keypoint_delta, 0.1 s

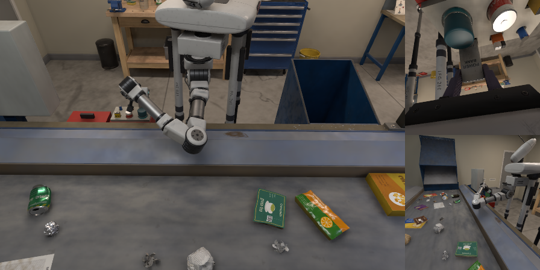R -302 717 1086, 1 72 69, -100 1 0, 44. Base. Camera 1756, 1 67 75, 100 -1 0

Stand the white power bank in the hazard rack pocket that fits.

R500517500491500500510499500 B500500500
